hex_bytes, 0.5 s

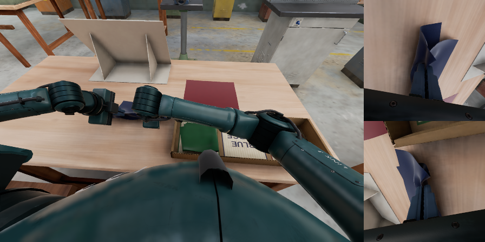R -100 400 341, -10 84 53, -6 53 -85, 2. L -237 401 354, 18 84 51, 7 -53 85, 2. Base. Head 10 52. Camera 445, 0 79 62, 100 0 0

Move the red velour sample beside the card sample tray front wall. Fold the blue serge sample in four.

80193481D800800800F798026D1820800800800F74800800800800800
